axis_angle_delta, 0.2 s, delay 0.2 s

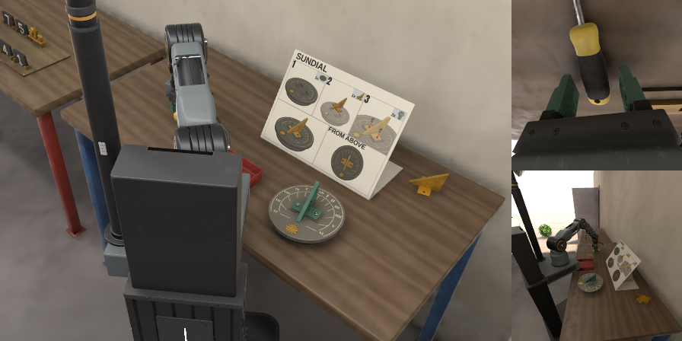R 598 159 869, 0 0 -100, -48 -87 0, 57. Base. Camera -896 -186 1982, 74 5 -67, 9 -100 3

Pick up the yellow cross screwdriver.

position: -0.1 0.0 -1.4; rotation: 0.27 -0.94 0.20 0.2; gripper: 1.7
base: 0.0 0.0 0.0
